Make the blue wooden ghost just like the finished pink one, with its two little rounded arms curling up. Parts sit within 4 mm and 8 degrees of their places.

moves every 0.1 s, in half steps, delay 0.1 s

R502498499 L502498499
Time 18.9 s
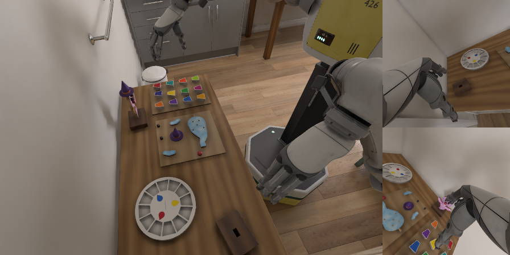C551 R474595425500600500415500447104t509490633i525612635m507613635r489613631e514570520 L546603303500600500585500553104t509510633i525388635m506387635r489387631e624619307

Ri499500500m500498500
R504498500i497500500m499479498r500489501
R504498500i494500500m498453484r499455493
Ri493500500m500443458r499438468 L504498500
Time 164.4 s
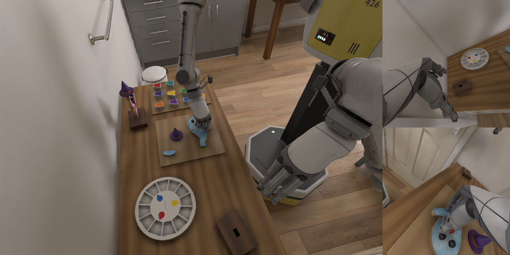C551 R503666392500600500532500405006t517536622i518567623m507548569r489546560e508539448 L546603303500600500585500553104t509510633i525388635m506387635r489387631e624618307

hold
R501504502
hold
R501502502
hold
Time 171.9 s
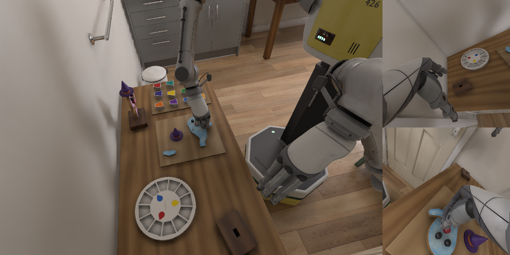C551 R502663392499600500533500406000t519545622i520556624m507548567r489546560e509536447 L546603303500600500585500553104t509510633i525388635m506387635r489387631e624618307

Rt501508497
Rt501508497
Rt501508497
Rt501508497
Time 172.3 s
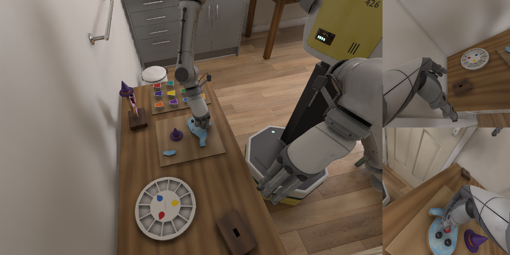C551 R502664392499600500533500406000t519545622i520556624m507548567r489546560e509536447 L546603303500600500585500553104t509510633i525388635m506387635r489387631e624618307

Rt501508497
R500498500500496500500t501508497
R500498500500492500500t501508497
R500498500500490500500t501508497
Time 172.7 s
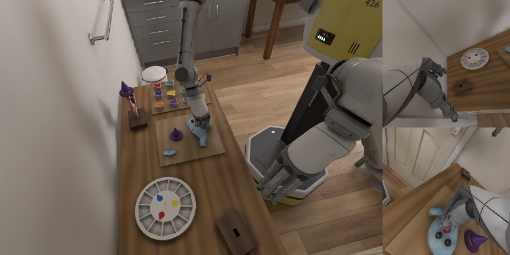C551 R502664392500600500534500406000t519545622i520556624m507548567r489546560e509536447 L546603303500600500585500553104t509510633i525388635m506387635r489387631e624618307

R503498501500490500500t501508497
R503500501500492500500t501508497
Rt501508497
Rt501508497
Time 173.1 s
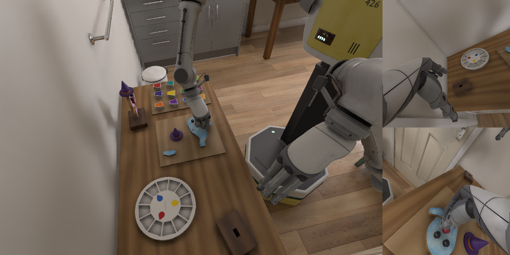C551 R502664391500600500541500409000t519545622i520556624m507548567r489546560e509537446 L546603303500600500585500553104t509510633i525388635m506387635r489387631e624618307

Rt501508497
Rt501508497
Rt501508497
Rt501508497
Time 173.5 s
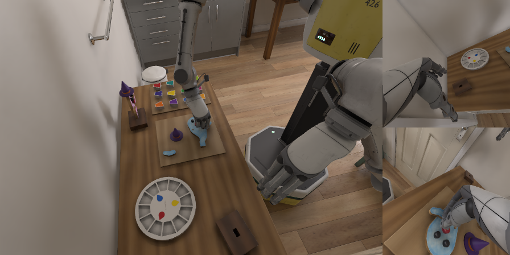C551 R502664391500600500541500409000t519545622i520556624m507548567r489546560e509537445 L546603303500600500585500553104t509510633i525388635m506387635r489387631e624618307

R501502502498496501500t501508497
R503506501498494501500t501508497
R501508502500494500500t501508497
R501510502t501508497
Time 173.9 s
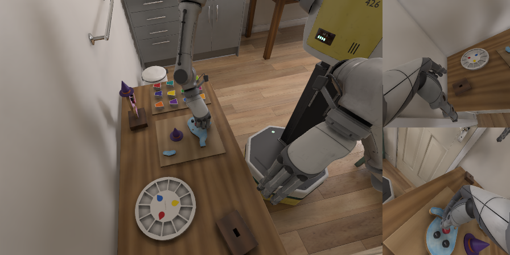C551 R502664391500600499543500410000t519545622i520556623m507548567r489546560e509537446 L546603303500600500585500553104t509510633i525388635m506387635r489387631e624618307

R501508502500496500500t501508497
hold
hold
R501508502t501508497
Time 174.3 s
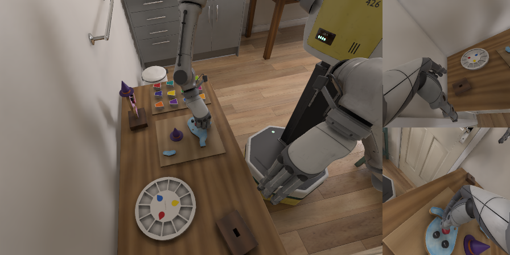C551 R502664391500600499546499411000t519545622i520556622m507548567r489546560e509538445 L546603303500600500585500553104t509510633i525388635m506387635r489387631e624618307

Rt501508497
Rt501508497
Rt501508498
Rt501508498
Rt501508498
Rt501508498
Rt501508498
Rt501508498
Rt501508498
R498500501t500502499i500499499m500500502r500499502
R497490497t498491500i498510501m499499507r500497506
R492474490t498484500i498517501m499499511r500499508
R487462483501502502500t498485501i498515501r500500507
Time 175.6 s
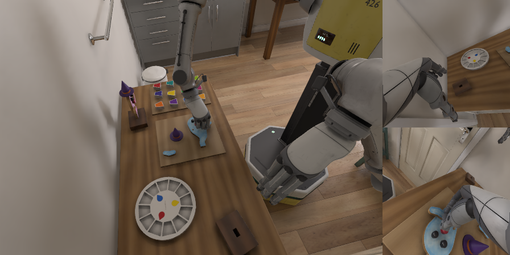C551 R501663390500600500546500411000t518540622i519562623m507547572r489544564e509538445 L546603303500600500585500553104t509510633i525388635m506387635r489387631e624618307

R478464470501504502500m500500505r500500505
R466474455500506500500r500499503
R455484444500508500500
R452488441500508500500m500500501
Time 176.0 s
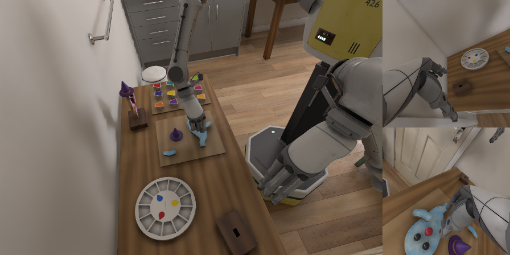C551 R495657383500600500543500410016t516528622i518573624m507547579r489544571e512534440 L546603303500600500585500553104t509510633i525388635m506387635r489387631e624618307

R454490440500508500500
R453492443501508502500
R447496450501506502500
R441500456
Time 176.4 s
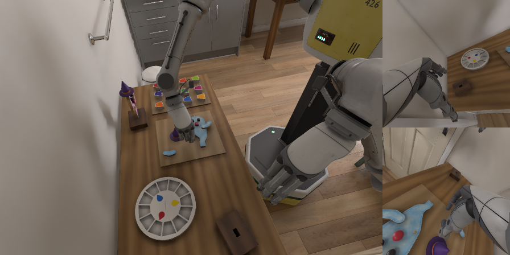C551 R485655370500600501538501407016t516528622i517574624m507547580r489543571e515539431 L546603303500600500585500553104t509510633i525388635m506387635r489387631e624618307

R436506462
R437512468
R451522478
R468530489
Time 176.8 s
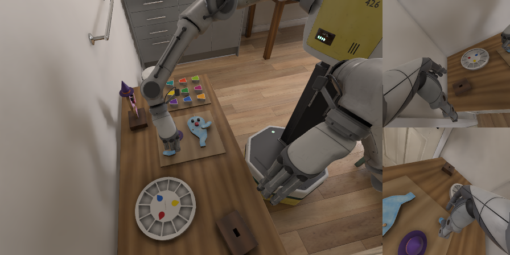C551 R471657362500600502537501407016t516528622i517574624m507547580r489543571e516555424 L546603303500600500585500553104t509510633i525388635m506387635r489387631e624618307

R483530496
R491522499
R498512501
hold
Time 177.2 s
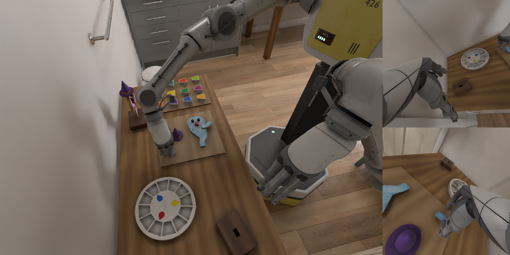C551 R467663360500600501537501407016t516528622i517574624m507547580r489543571e519570421 L546603303500600500585500553104t509510633i525388635m506387635r489387631e624618307

hold
hold
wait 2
R507496506
R509496507
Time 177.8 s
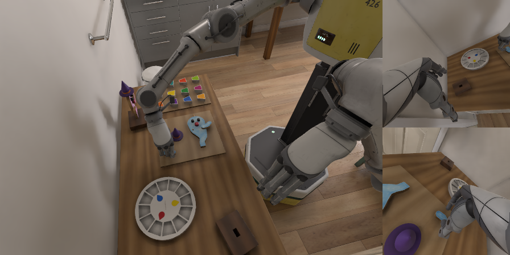C551 R467663360499600501537501407016t516528622i517574624m507547580r489543571e519571421 L546603303500600500585500553104t509510633i525388635m506387635r489387631e624618307

hold
hold
hold
R504504505
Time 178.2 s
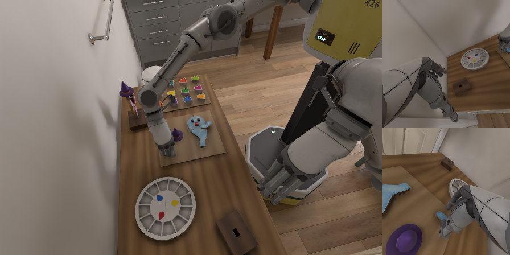C551 R468663360499600501537501407016t516528622i517574624m507547580r489543571e518569422 L546603303500600500585500553104t509510633i525388635m506387635r489387631e624618307

R504510505
R506514504497500499500
R505512502
R508514503
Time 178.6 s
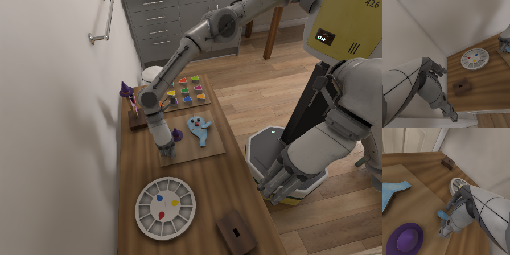C551 R468665361500600500537501407016t516528622i517574624m507547580r489543571e519572422 L546603303500600500585500553104t509510633i525388635m506387635r489387631e624618307

R508512503
R507508506
hold
hold
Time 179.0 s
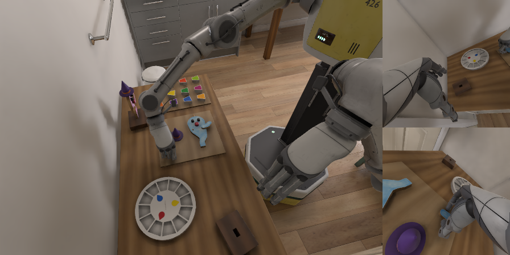C551 R468668361500600500537500407016t516528622i517574624m507547580r489543571e520577422 L546603303500600500585500553104t509510633i525388635m506387635r489387631e624618307

hold
hold
R505498502
hold
R506500504
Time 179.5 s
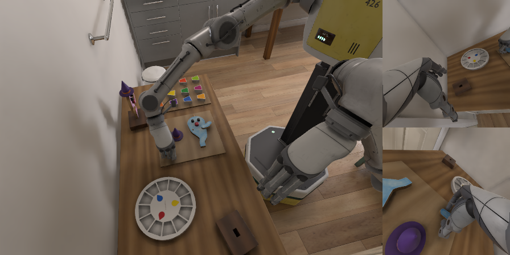C551 R468669361500600500537500407016t516528622i517574624m507547580r489543571e520577421 L546603303500600500585500553104t509510633i525388635m506387635r489387631e624618307

hold
R507500506
R506500504
hold
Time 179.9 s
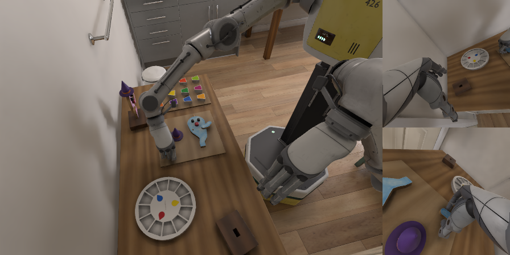C551 R468669361500600500537500407016t516528622i518574624m507547580r489543571e520578421 L546603303500600500585500553104t509510633i525388635m506387635r489387631e624618307

R508500505
R507496506
hold
hold
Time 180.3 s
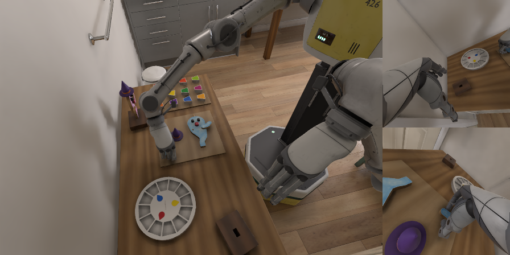C551 R468669361500600500537500407016t516528622i517573623m507547580r489543571e521579421 L546603303500600500585500553104t509510633i525388635m506387635r489387631e624618307

Ri500501500
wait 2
Rt500503500i500498501
Rt501505500i500496501
Rt501506500i500495500
Rt501506500i501494500
Rt501506500i501494500
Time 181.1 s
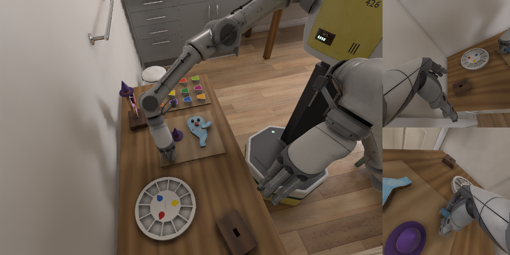C551 R468669360500600500537500407010t517532623i518571624m507547580r489543571e521579421 L546603303500600500585500553104t509510633i525388635m506387635r489387631e624618307

Rt501506500i501495500
Rt500503499i500497499
Rt501505498i501494497m500500497r500500497
Rt500506497i501492496
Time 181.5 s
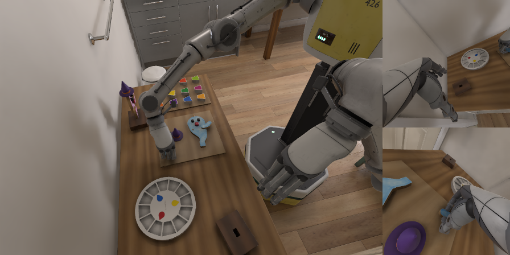C551 R468669360500600500537500407006t517536623i518568625m507547580r489543571e521579421 L546603303500600500585500553104t509510633i525388635m506387635r489387631e624618307

Rt500506497i501493497m500500496r500500497
Rt501508497i501492497m500500497r500500497
Rt501508498m500500497r500500497
Rt500508498m500500497r500500497
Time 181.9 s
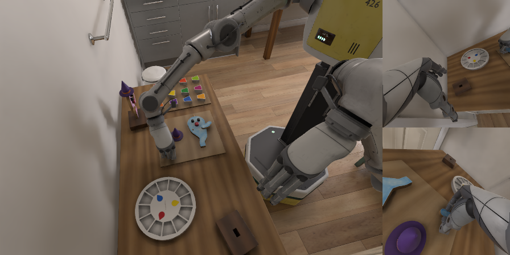C551 R468669361500600500537500407005t517536622i518567623m507547576r489544567e521579421 L546603303500600500585500553104t509510633i525388635m506387635r489387631e624618307

hold
Rt500508498m500500497r500501497
hold
Rt500508498m500500497r500501498
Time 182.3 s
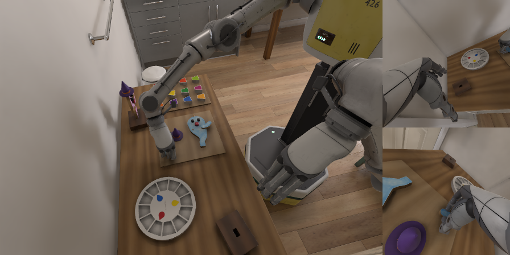C551 R468669361500600500537500407005t517536622i518567623m507547572r489544564e521579421 L546603303500600500585500553104t509510633i525388635m506387635r489387631e624618307

hold
Rt500508498m500501498r500501498
hold
hold
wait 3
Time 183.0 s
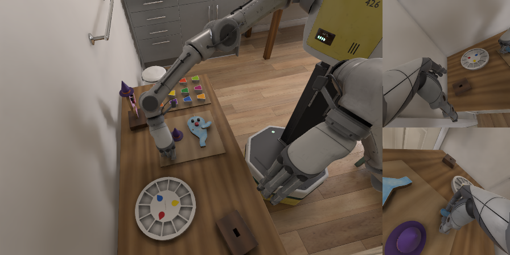C551 R468669361500600500537500407006t517536623i518567623m507548568r489546560e521579421 L546603303500600500585500553104t509510633i525388635m506387635r489387631e624618307

hold
hold
R508496505
hold
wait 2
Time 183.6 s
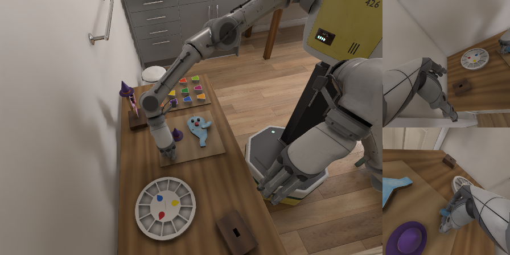C551 R468669361500600500537500407006t517536623i518567623m507548568r489546560e520578421 L546603303500600500585500553104t509510633i525388635m506387635r489387631e624618307

R506492504
R507490506
R505486507
R505484507
R506480504
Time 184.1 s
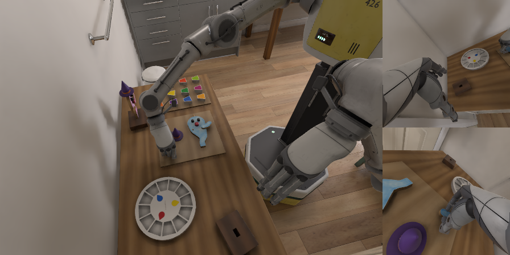C551 R468668361500600500537500407006t517536623i518567624m507548568r489546560e519575422 L546603303500600500585500553104t509510633i525388635m506387635r489387631e624618307

R505480502
Rt500508497i501493498m500501499r500501500
R506494504
hold
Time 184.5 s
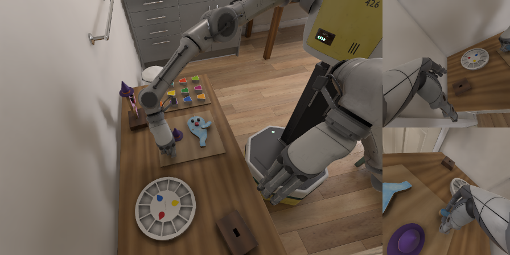C551 R468665361500600500537500407006t517536623i518568624m507548568r489546560e518571422 L546603303500600500585500553104t509510633i525388635m506387635r489387631e624618307

hold
hold
hold
R501496504
R501496502
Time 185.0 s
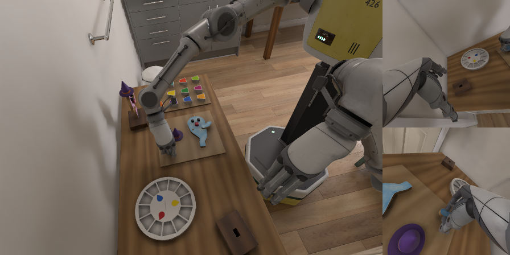C551 R469665361500600500537500407006t517536622i518568624m507549568r489546560e518571422 L546603303500600500585500553104t509510633i525388635m506387635r489387631e624618307

hold
hold
hold
R506490504
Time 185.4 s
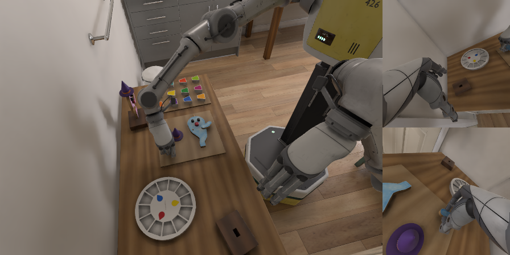C551 R468665361500600500537500407006t517536622i518568624m507549568r489546560e519572422 L546603303500600500585500553104t509510633i525388635m506387635r489387631e624618307

R508480505
R512466504
R517456504
R527458509500502500500t500507498i501492497
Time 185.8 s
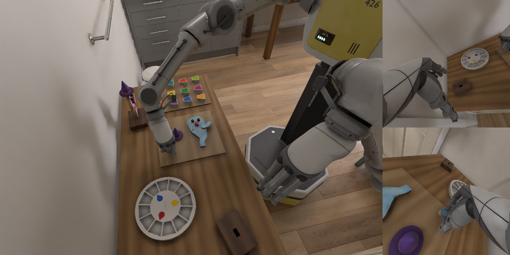C551 R469661361500600500537500407006t517536622i518568624m507549568r489546560e517566423 L546603303500600500585500553104t509510633i525388635m506387635r489387631e624618307

R539464517500506500500t500507498
R552478523500508500500t500507498
R559488531500510500500t500508498
R557496538500514500500t500508498
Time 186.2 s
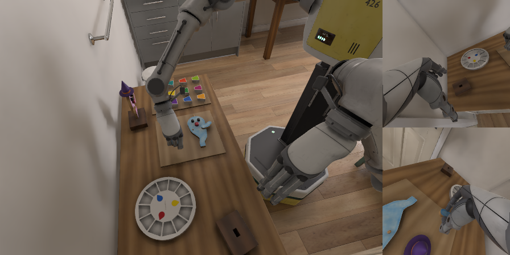C551 R478655364499600500532500405006t517536622i518568624m507549568r489546560e516548426 L546603303500600500585500553104t509510633i525388635m506387635r489387631e624618307

R551498545499516498500t500508498
R541502553499520498500t500507497
R532506561499524498500t500507497
R524510564501526497500t500507497
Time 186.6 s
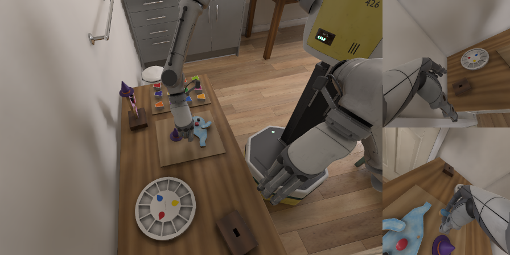C551 R488656374499600499519499402006t517536622i518568624m507549568r489546560e514536434 L546603303500600500585500553104t509510633i525388635m506387635r489387631e624618307

R519514561501526497500t500507498
R509518552500516500500t500507498
R501520542t500507498
R495516532t500508498
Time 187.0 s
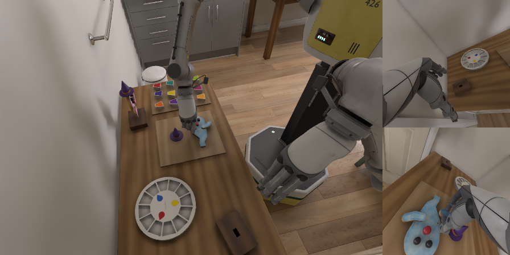C551 R490659386499600499505499400006t517536622i518568624m507549568r489546560e510534446 L546603303500600500585500553104t509510633i525388635m506387635r489387631e624618307

R495510521t500508498
R498506511t500508498
Rt500507498
Rt500507498
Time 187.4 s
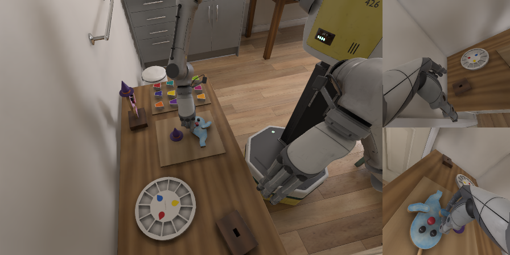C551 R489662389500600499505499400006t517536623i518568624m507549568r489546560e508536450 L546603303500600500585500553104t509510633i525388635m506387635r489387631e624618307

Rt500507497
Rt500508497
Rt500507498
Rt500507498
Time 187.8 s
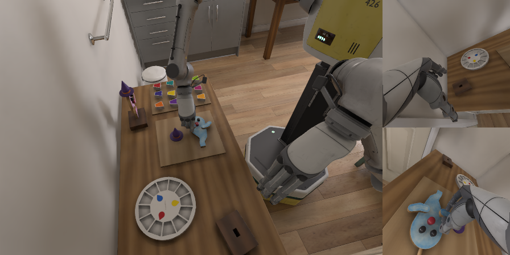C551 R489661389500600499505499400006t517536622i518568624m507549568r489546560e508536449 L546603303500600500585500553104t509510633i525388635m506387635r489387631e624618307

Rt500507498
R500498500t500507498
R499498498t500507498
Rt500507498
Rt500507498
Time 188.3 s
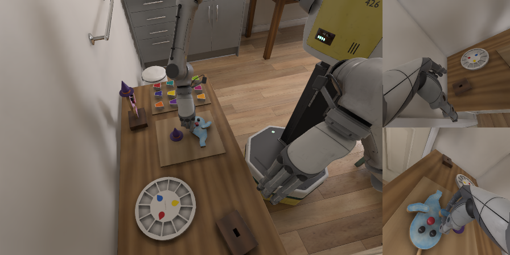C551 R489661389500600499505499400006t517536622i518568624m507549568r489546560e508536449 L546603303500600500585500553104t509510633i525388635m506387635r489387631e624618307

Rt500507498
Rt500507498
R501500502t500507498
R500504504t500507498
R500506504500498500500t500507498
R499508503t500507498
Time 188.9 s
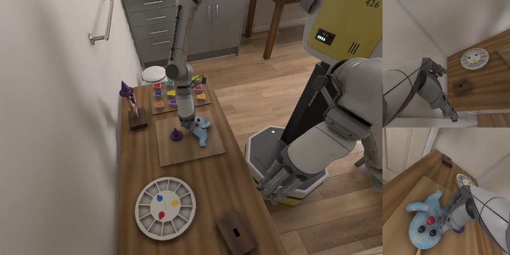C551 R489662389500600499505500400006t517536623i518568624m507549568r489546560e508537449 L546603303500600500585500553104t509510633i525388635m506387635r489387631e624618307

R500508500t500507498
R502508499t500507498
R503504501t500507498
R503502501t500507498
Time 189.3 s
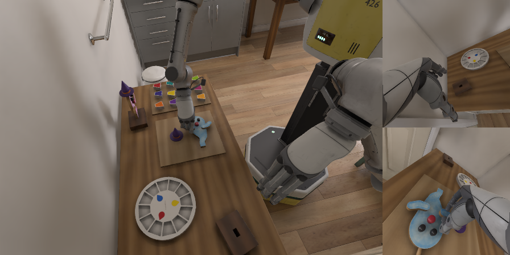C551 R488664389500600500506500400006t517536623i518568624m507549568r489546560e508539448 L546603303500600500585500553104t509510633i525388635m506387635r489387631e624618307

R501502502t500507498
Rt500507498
R503502501t500507498
R503502501t500507498
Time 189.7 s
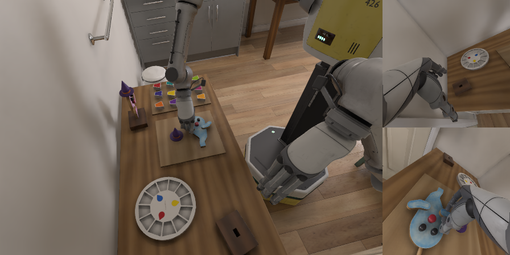C551 R488665389500600500506500400006t517536623i518568624m507549568r489546560e508540449 L546603303500600500585500553104t509510633i525388635m506387635r489387631e624618307

Rt500507498
R501502502t500507498
R501504502t500507498
Rt500508498
